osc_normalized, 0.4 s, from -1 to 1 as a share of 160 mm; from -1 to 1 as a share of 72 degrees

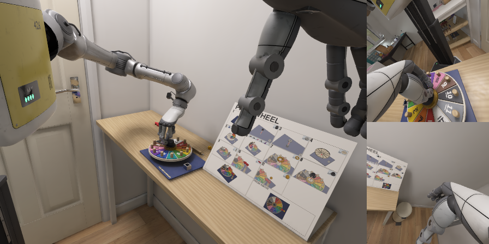R 512 -330 440, 0 0 -100, 100 0 0, 104, tips 9 -10 133, 25 112 135, 7 113 135, -11 113 131. L 448 341 81, -1 1 -100, 65 76 0, 3, tips 18 -46 132, 25 -62 134, 7 -68 134, -11 -45 67. Base. Camera 359 -524 519, 17 91 -38, 99 -16 5

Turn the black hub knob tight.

[0.007, -0.002, -0.003, 0.000, 0.000, 0.000, -1.00, 0.000, 0.000, 0.000, 0.000, 0.000, 0.000, 0.000, 0.000, 0.000, 0.000, 0.000, 0.000, 0.006, -0.003, 0.003, 0.001, 0.000, -0.132, 1.00, 0.002, -0.025, -0.006, 0.000, 0.009, 0.002, 0.000, 0.008, 0.000, 0.000, 0.000, 0.000, 0.000, 0.000, 0.000]
